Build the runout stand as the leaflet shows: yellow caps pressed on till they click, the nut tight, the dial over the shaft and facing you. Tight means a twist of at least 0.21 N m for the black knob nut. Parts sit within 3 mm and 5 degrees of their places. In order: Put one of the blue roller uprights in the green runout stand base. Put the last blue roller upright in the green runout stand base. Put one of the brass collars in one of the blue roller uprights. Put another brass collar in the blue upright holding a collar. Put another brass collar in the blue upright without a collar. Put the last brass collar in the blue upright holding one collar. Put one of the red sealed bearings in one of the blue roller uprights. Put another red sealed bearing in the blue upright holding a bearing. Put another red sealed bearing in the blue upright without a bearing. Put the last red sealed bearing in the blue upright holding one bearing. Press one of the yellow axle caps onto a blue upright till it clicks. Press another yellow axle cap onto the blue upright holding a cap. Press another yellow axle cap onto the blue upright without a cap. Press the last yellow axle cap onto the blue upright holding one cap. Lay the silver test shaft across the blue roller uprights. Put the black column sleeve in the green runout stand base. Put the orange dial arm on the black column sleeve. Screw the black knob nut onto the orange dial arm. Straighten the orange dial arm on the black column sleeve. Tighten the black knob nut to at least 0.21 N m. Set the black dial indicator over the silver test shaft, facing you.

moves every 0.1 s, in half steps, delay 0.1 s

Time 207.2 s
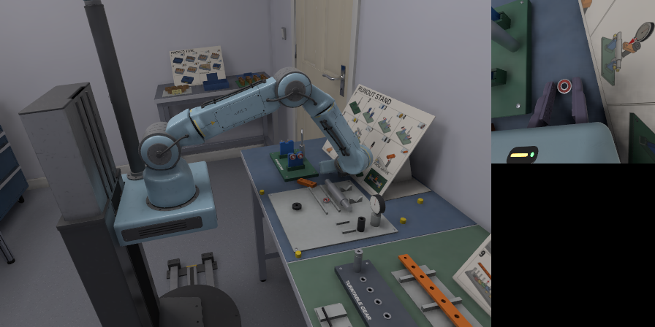C527 R564646524485557581598500519027e521553478

hold
hold
hold
hold
hold
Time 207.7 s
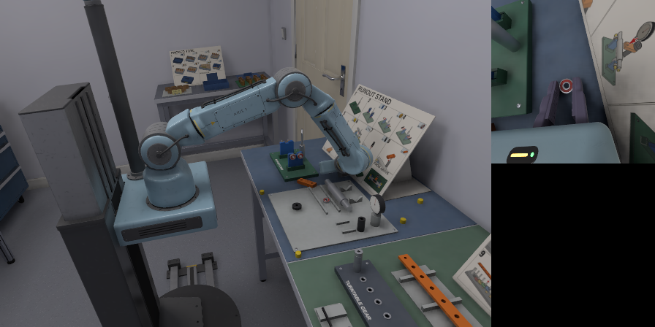C527 R564646524484557581598500519021e521553478

R501498502
R501490502
R500470503497500500500
R495452504493500501500
R486432514483496501500
R476414525474494500500
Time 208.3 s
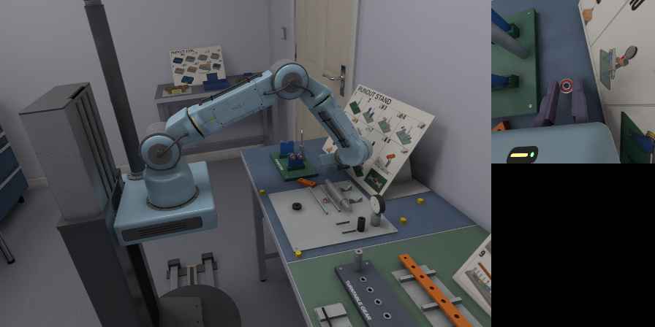C527 R563636525484562577598501520021e517544482

R471396534466494499500
R468392537463492499500
R468398537459490500500
R466412538454490501500
R460448549447490502500
